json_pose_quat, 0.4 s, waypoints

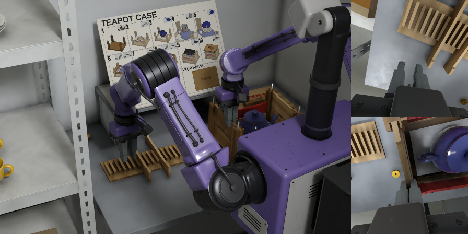R 495 -98 147, -2 0 -100, -12 -99 0, 6. L 535 243 118, 0 0 -100, 5 -100 0, 20. Base. Camera -703 832 1133, 72 -44 -54, -52 -86 1
{"right": {"position": [0.495, -0.098, 0.147], "rotation": [0.002, -0.998, 0.060, 0.009], "gripper": 0.006}, "left": {"position": [0.535, 0.243, 0.118], "rotation": [0.000, -1.000, -0.027, 0.001], "gripper": 0.020}, "base": [0.000, 0.000, 0.000]}

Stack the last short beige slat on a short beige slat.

{"right": {"position": [0.496, -0.099, 0.138], "rotation": [0.001, -0.998, 0.060, 0.003], "gripper": 0.000}, "left": {"position": [0.535, 0.243, 0.117], "rotation": [0.000, -1.000, -0.027, -0.002]}, "base": [0.000, 0.000, 0.001]}
